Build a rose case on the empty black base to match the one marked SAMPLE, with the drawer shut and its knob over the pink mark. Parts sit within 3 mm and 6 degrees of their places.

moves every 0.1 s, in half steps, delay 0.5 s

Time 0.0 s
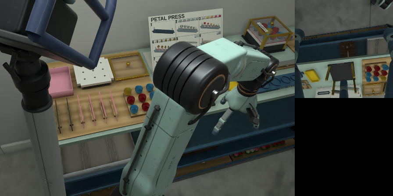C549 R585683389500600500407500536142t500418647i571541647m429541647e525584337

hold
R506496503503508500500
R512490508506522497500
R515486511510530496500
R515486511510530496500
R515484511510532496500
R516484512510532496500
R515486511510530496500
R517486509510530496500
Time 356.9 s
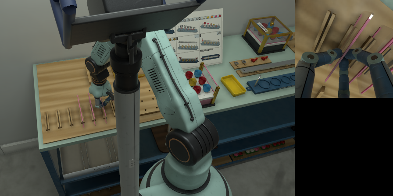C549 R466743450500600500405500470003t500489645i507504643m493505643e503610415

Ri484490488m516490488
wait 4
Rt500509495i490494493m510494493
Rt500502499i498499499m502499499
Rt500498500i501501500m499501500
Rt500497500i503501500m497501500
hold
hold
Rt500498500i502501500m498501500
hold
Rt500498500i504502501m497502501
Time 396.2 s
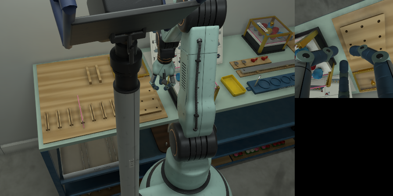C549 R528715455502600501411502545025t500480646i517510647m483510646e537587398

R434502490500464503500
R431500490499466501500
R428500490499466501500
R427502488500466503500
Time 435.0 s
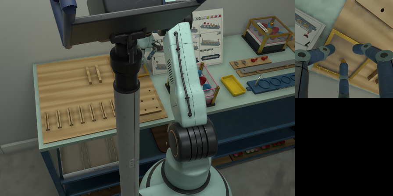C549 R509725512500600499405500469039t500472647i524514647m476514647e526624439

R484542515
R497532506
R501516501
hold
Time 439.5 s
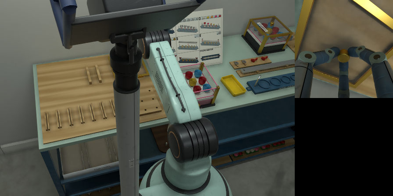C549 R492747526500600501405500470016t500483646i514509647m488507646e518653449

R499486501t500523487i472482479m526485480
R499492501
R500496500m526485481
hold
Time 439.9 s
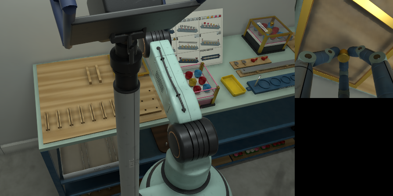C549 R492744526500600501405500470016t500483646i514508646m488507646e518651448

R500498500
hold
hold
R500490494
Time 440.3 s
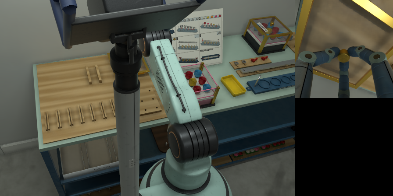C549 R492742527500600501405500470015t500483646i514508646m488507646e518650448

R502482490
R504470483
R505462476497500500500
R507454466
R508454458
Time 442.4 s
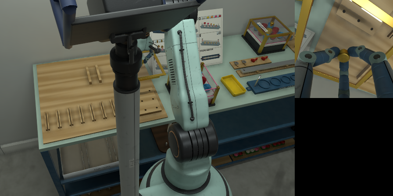C549 R510715493501600499404501471015t500483646i514508646m489507646e529605423

R564492487
R566494489
R564498490
R564500490
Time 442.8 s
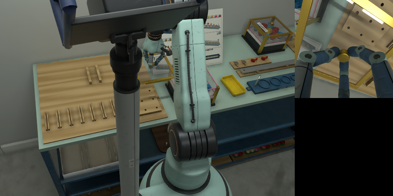C549 R524712487501600499404501472015t500483646i514508646m489507646e535599418

R563502494
R564502496
R562502497t501523487i472481478m524485482
R562502497
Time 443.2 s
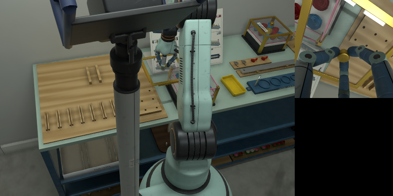C549 R539711485501600498404501471015t500483646i514508646m489507646e541597416

R565504497
R562504497
R558508498
R547514501
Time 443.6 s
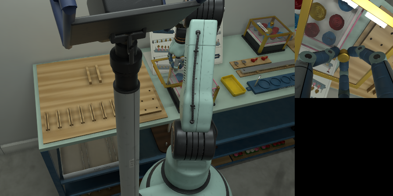C549 R551712484501600498404501471015t500483646i514508646m489507646e545597416

R530518500
R514516498
R504510499
hold
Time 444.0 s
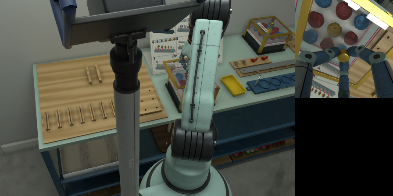C549 R566713483501600498404501471015t500483646i514508646m489507646e551598417

hold
hold
R499502499
R500506497
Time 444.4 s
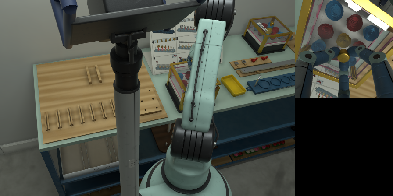C549 R572717483501600498404501471015t500483646i514508646m489507646e553599419

R500506497501502499500
R501504499
R500504497
Rt501523487i472480478m523485483
hold
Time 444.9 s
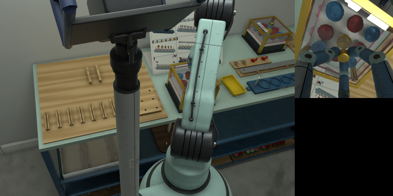C549 R572717483502600498404501471015t500483646i514508646m489507646e553600419

hold
hold
R501500501
R501502501
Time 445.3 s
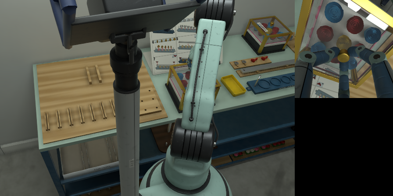C549 R572719483502600499404502472015t500483646i514508646m489507646e553600419

R500504500
hold
R500502500
R500504500
hold
R500502500
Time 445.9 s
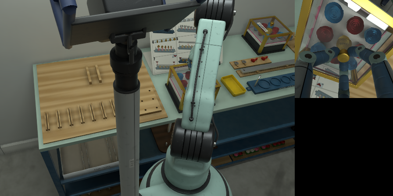C549 R572719483502600499404502472015t500483646i514508646m488507646e553600420

R500502500
R500502500
R500502500
R499504499
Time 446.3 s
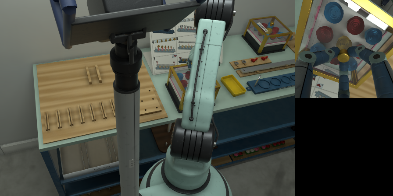C549 R572720483502600499404502472015t500483646i514508646m488507646e553600420

Rt501523487i472480477m523486484
hold
R500500500
hold
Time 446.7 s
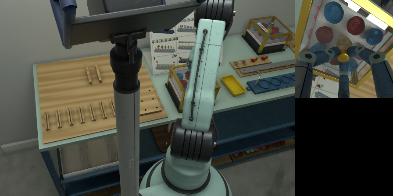C549 R572720483502600499404502472015t500483646i514508646m488507646e553601420

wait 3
Rt501523487m522486485
Rt501512494i485489490m512492493
Rt500501500i499500500m501500500
Rt500498500i502501500m498501500
Rt500496500i503502500m497502500
Rt500496499i503502499m497502499
hold
Rt500499500i502501500m496502500
Rm496502501
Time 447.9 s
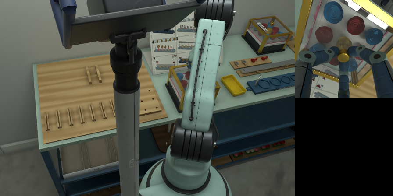C549 R572720483502600499404502472018t500482647i515508647m487507646e553601420

Rt500493500i508505500m490505501
hold
Rt500494500i506504500
Rm497502500
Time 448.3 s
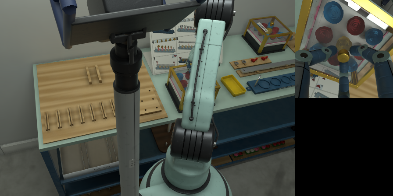C549 R572721483502600499404502472025t500477646i518510646m484509645e553601420

R500498500t500496500i503502500m496503500
R500496500m497502500
R500488500t500494500i505503500m495503500
R499480499
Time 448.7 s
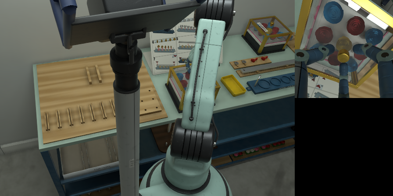C549 R572721483502600499404502472041t500471646i525514646m476514646e553601420

R500468500t500489500i510506500m490506500
R501454501
R496444496t500490500i509505500m491505500
R485436484499498501500t500485500i514508500m486508500
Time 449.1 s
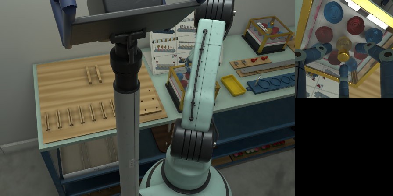C549 R572720483502600499404502472049t500467646i528516646m472516646e553600420

R474438472500496503500t500490500i509505500m491505500
R466448463t500482500i516509500m484509500
R462456456500498503500t500493500i507504500m493504500
R461460451t500484500i514508500m486508500
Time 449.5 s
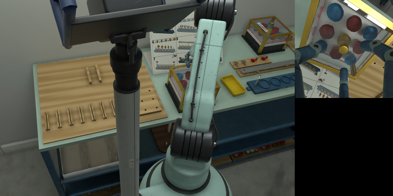C549 R572712483502600499404502472070t500457646i537521646m463521647e553598417

R458466449t500494500i506504500m494504500
R454470447t500487500i513507499m488507499
R454476450t500495500i505503500m495503500
R458484457t500490500i509505500m491505500
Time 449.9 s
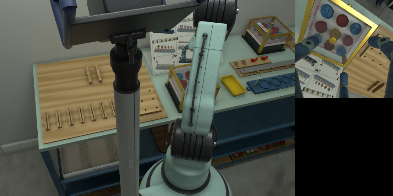C549 R565698475501600500405501470107t500438646i553531647m447531647e548589403

R465492464t500495500i505503500m495503500
R476498473t500494500i505503500m495503500
R485500484
R493500493
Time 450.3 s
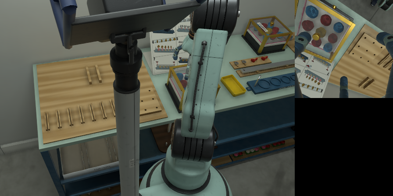C549 R557692465501600500405500470130t500427647i563537647m437536647e545585393

hold
hold
hold
hold
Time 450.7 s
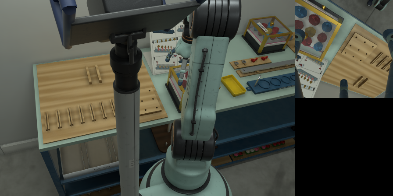C549 R550691457501600500405500470142t500419647i571541647m429541647e543582384

hold
hold
hold
hold
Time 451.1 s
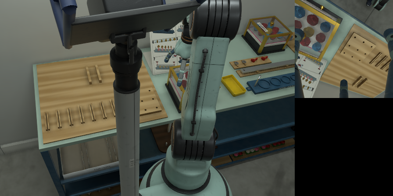C549 R550691457500600499405500470142t500418647i571541647m429541647e543582383

hold
hold
hold
hold
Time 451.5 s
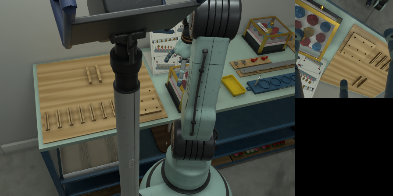C549 R550691457500600499405500470142t500418647i571541647m429541647e543582384

done
